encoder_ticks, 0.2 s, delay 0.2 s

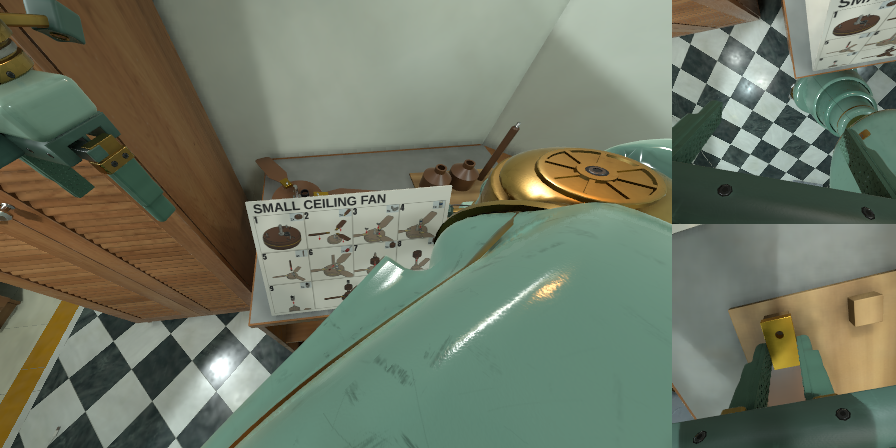R joints 85 126 -131 119 81 -52 -36, 82 -536 839, 0 0 -100, 76 -65 0, 25. L joints 120 12 -89 92 153 -117 58, 404 -4 1208, 0 0 -100, -89 -46 0, 110. Torso joints 369. Base. Head -46 54. Camera 106 -53 1396, 40 -42 -81, -72 -70 0
3018,3483,558,3397,2970,1458,1641,25,3415,2180,1037,3098,3793,721,2709,110,369,0,0,2048,1526,2668

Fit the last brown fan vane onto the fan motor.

2962,3512,700,3436,3082,1369,1629,0,3414,2179,1037,3097,3793,720,2709,110,370,0,0,2048,1527,2667
